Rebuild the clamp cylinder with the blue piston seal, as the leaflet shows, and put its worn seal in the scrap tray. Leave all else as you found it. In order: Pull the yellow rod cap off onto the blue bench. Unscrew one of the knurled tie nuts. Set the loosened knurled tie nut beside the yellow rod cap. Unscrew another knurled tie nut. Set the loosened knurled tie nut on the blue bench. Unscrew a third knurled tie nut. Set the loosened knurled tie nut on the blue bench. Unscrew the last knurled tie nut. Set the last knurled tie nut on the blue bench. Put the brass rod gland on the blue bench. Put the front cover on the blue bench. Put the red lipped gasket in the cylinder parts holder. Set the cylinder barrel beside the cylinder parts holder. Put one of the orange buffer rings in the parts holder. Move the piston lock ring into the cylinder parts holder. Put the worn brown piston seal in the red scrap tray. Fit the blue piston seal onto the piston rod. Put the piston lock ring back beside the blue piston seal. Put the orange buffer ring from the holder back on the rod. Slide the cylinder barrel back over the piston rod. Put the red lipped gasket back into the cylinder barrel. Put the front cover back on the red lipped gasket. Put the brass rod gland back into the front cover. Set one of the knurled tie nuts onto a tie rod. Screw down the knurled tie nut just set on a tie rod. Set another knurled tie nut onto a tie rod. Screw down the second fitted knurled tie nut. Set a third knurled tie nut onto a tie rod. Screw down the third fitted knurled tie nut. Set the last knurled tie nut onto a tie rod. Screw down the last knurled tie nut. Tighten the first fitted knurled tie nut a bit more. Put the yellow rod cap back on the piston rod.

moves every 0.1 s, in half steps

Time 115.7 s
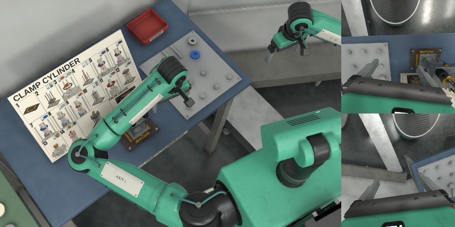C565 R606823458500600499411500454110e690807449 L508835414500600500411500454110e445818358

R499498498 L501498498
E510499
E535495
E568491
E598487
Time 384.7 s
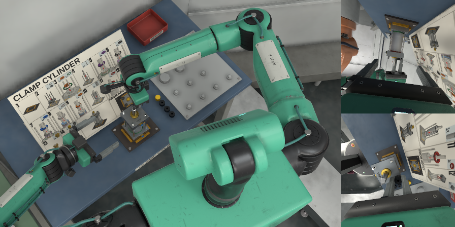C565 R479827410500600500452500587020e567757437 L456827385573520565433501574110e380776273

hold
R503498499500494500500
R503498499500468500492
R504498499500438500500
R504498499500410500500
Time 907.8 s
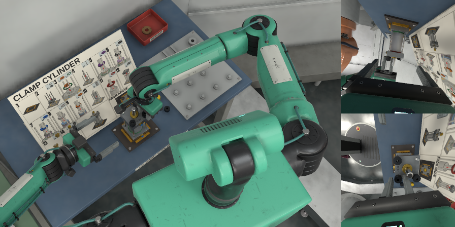C565 R487827400499600500426499567027e573764436 L456827385573520565433501574109e380776273

hold
R503498499500500500491
hold
R503498499499506502497
R503498499499532502500
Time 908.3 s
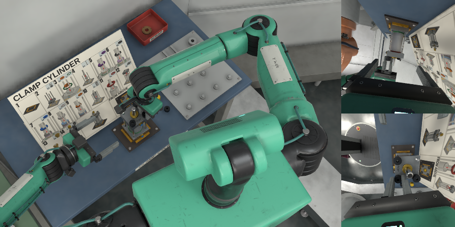C565 R487827400499600500428499569020e573764436 L456827385573520565433501574109e380776273

R503498499500562500500
R503498499500588500500
R503498499500606500500e501518496
R503498499500614500500
R503498499500614500500
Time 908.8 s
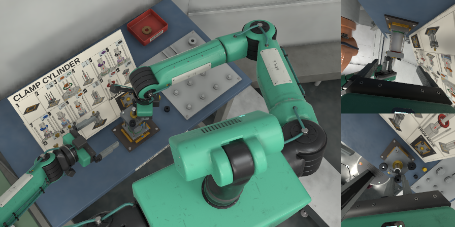C565 R487827400500600500508500600020e573768435 L456827385573520565433501574109e380776273

R503498499500614500500
R502498501499614502500
R502500501499612502500
R500500500500600500514
R500500500500562500507
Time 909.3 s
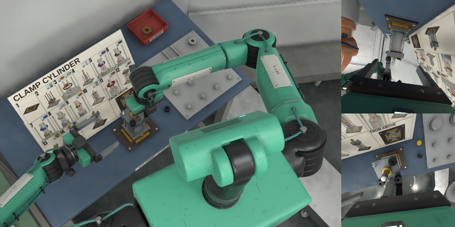C565 R487827400500600501586500551032e574776433 L456827385573521565433501574109e380776273

R501500498500524500500
hold
R504498499502494501500
R504498499502468501500
R503498499500438500500
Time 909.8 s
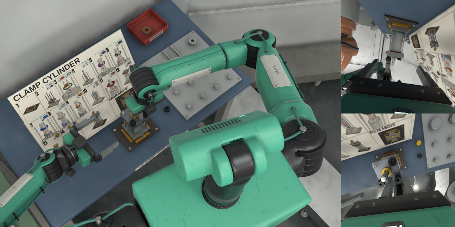C565 R487827400500600501580499560027e574776433 L456827385573520565433501574109e380776273

R503498499500410500500
R503498499500394500500
R502498501500388500500
R503498499500386500500
R503498499500386500500
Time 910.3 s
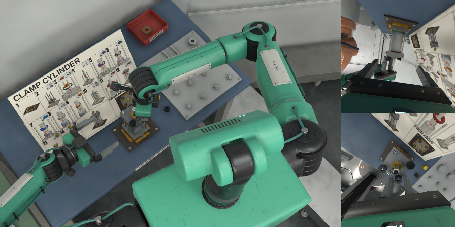C565 R487827400499600501495499600027e573770435 L456827385573520565433501574109e380776273

R503498499500386500500
R503498499500388500500
R503498499498400499500
R504498499498438499500
R502498501499476502500
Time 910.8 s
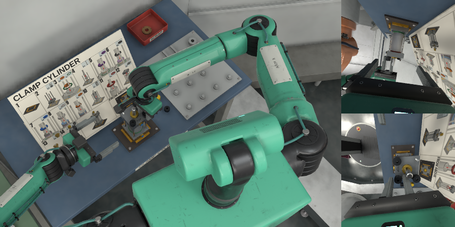C565 R487827400500600500426500567027e572764436 L456827385573520565433501574109e380776273

hold
R503498499500500500491
hold
hold
hold
R502498501500506500500
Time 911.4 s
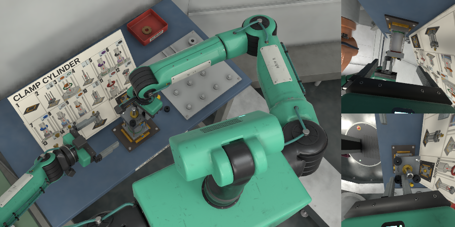C565 R487827400499600500425500566020e572764436 L456827385573520565433501574109e380776273

R502498501500532500497
R503498499500562500500
R503498499502590501500e503512497
R503498499502606501500
R503498499500612500500
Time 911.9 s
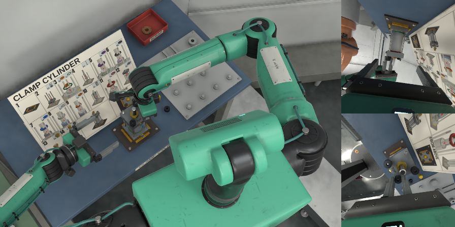C565 R487827400500600501477499597020e573767435 L456827385573520565433501574109e380776273

R503498497499614502500
R503498497499614502500
R503498497500614500500
R503498497500610500500
R503498497500600500500
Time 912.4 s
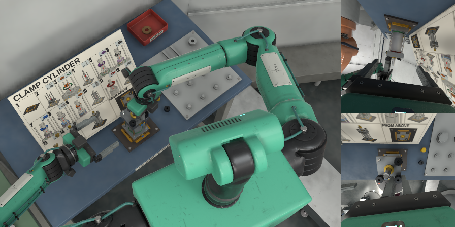C565 R487827400500600501572500570020e574775433 L456827385573520565433501574109e380776273

R503498499500562500500
R503498499500524500500
hold
hold
R501498498500500500507
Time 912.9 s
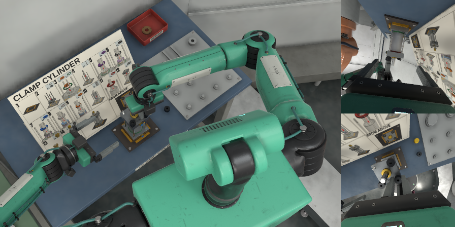C565 R488827400500600501588500547020e574777432 L456827385573520565433501574109e380776273

hold
R503498499500494500500
R504498499500468500500
R504498499500438500500
R503498499500412500500
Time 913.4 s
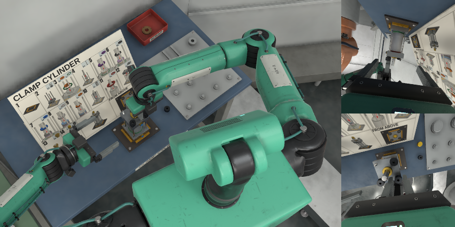C565 R487827400500600501575499566027e574775433 L456827385573520565433501574109e380776273

R503498499500394500500
R503498499499388502500
R503498499499386502500
R504498499500386500500
R503498499500386500500
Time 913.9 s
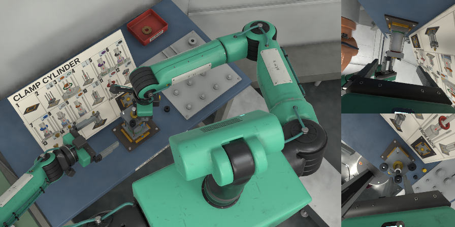C565 R487827400499600500485499599027e573768435 L456827385573520565433501574109e380776273

R503498499500390500500
R503498499500400500500
R503498499500438500500
R503498499500476500500
hold
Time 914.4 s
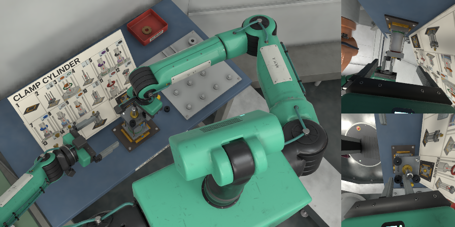C565 R487827399499600500425500567027e572764436 L456827385573520565433501574109e380776273

R502498501500500500491
hold
R502498501499506502500
R502498501500532500500e500500500
R500498500500562500497
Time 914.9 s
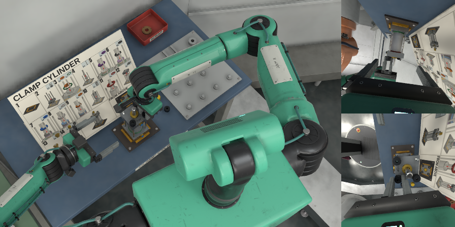C565 R487827399499600500432500573020e573764436 L456827385573520565433501574109e380776273

R500498500500588500500
R500498500501606503500
R503498499502614501500
R503498499500616500500
R503498499500616500500
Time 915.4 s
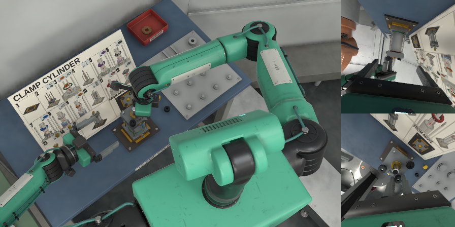C565 R487827400500600500518500598020e573770435 L456827385573520565433501574109e380776273

R503498499501614503500
R503498499501610503500
R503498499500600500507
R503498499500562500500
R503500499500518500500
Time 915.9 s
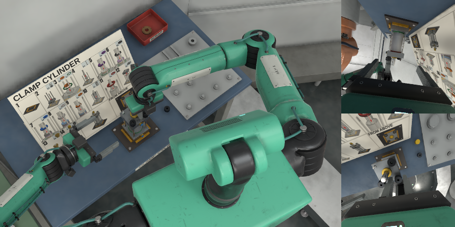C565 R487827400500600501587500549027e574777432 L456827385573520565433501574109e380776273

R503498499500472500500
R503498499500438500500
R503498499500410500500
R503498497500394500500
R503498499500388500500
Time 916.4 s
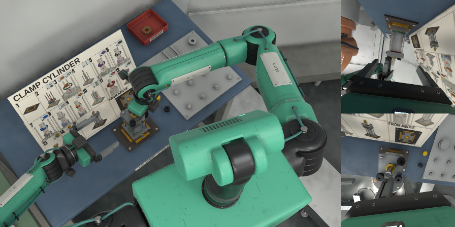C565 R487826400500600501545499589027e573772434 L456827385573520565433501574109e380776273

R503498499500386500500e496466511
R502498501500386500500
R502498501500386500500
R503500499498388499500
R503500499498400499500
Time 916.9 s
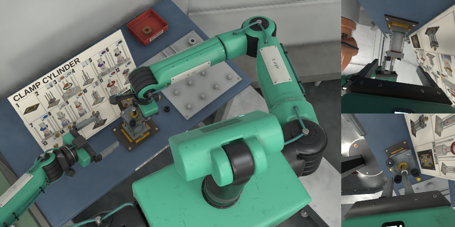C565 R487827400500600500447500585027e572765436 L456827385573520565433501574109e380776273

R503500499499438502500
R503498499499476502500
R504498499500496500500
R503498499500500500491
hold
